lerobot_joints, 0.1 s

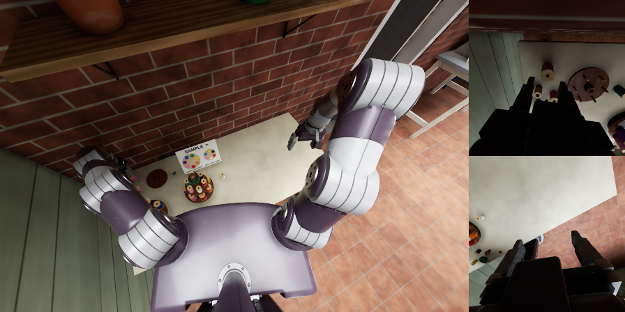R joints 25 16 23 105 0 37 -25, 386 -339 1132, 0 0 -100, 0 -100 0, 94. L joints 44 80 17 34 0 49 -34, 446 561 892, -1 -1 -100, 18 -98 0, 48. Torso joints 873. Base. Camera 11 -5 1733, 51 -5 -86, -10 -100 0
{"right_j1.pos": 25.0, "right_j2.pos": 15.5, "right_j3.pos": 22.6, "right_j4.pos": 105.3, "right_j5.pos": 0.0, "right_j6.pos": 36.5, "right_j7.pos": -25.0, "right_grip.pos": 100, "left_j1.pos": 44.1, "left_j2.pos": 80.1, "left_j3.pos": 17.2, "left_j4.pos": 33.8, "left_j5.pos": 0.0, "left_j6.pos": 49.3, "left_j7.pos": -33.5, "left_grip.pos": 51, "t1.pos": 873.1, "forward.pos": 0.0, "left.pos": 0.0, "turn_left.pos": 0.0}

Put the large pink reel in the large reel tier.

{"right_j1.pos": 25.0, "right_j2.pos": 15.5, "right_j3.pos": 22.6, "right_j4.pos": 105.3, "right_j5.pos": 0.0, "right_j6.pos": 36.5, "right_j7.pos": -25.0, "right_grip.pos": 100, "left_j1.pos": 43.8, "left_j2.pos": 83.5, "left_j3.pos": 15.5, "left_j4.pos": 31.4, "left_j5.pos": 0.1, "left_j6.pos": 49.4, "left_j7.pos": -33.2, "left_grip.pos": 51, "t1.pos": 873.1, "forward.pos": 0.3, "left.pos": 0.0, "turn_left.pos": 0.0}
